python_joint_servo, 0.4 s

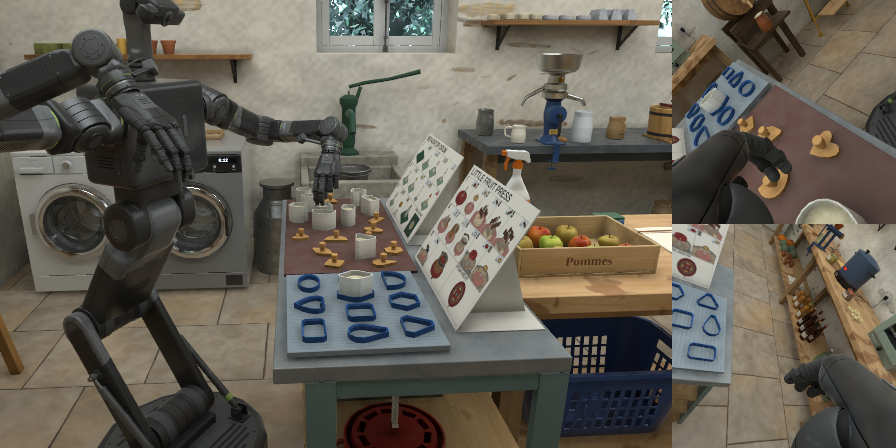R joints 138 84 -107 123 -93 84 -141, 369 -360 363, 0 0 -100, 100 0 0, 96, tips 15 -12 123, 21 106 124, 4 106 125, -13 107 122, -28 104 102. L joints -20 67 21 110 103 -80 -66, 300 386 114, 1 -1 -100, -26 97 -1, 61, tips 15 -9 124, 24 -85 126, 6 -85 126, -10 -40 66, -21 -39 59. Torso joints 379. Base. Camera 1077 -1095 587, -42 85 -32, 90 44 0
right.servo_j([2.412, 1.473, -1.874, 2.148, -1.615, 1.469, -2.468])
right.gripper.move(0.096)
right.move_thumb(0.015, -0.012, 0.123)
right.move_index(0.021, 0.106, 0.124)
right.move_middle(0.004, 0.106, 0.125)
right.move_ring(-0.013, 0.107, 0.122)
right.move_little(-0.028, 0.104, 0.102)
left.servo_j([-0.342, 1.172, 0.361, 1.911, 1.806, -1.398, -1.151])
left.gripper.move(0.061)
left.move_thumb(0.015, -0.009, 0.124)
left.move_index(0.024, -0.085, 0.126)
left.move_middle(0.006, -0.085, 0.126)
left.move_ring(-0.010, -0.040, 0.066)
left.move_little(-0.021, -0.039, 0.059)
torso.move(0.379)
base.move(0.000, 0.000, 0.000)

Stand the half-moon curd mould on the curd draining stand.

right.servo_j([2.412, 1.473, -1.874, 2.148, -1.616, 1.469, -2.467])
left.servo_j([-0.381, 1.138, 0.383, 1.880, 1.783, -1.415, -1.208])
left.move_little(-0.022, -0.040, 0.059)
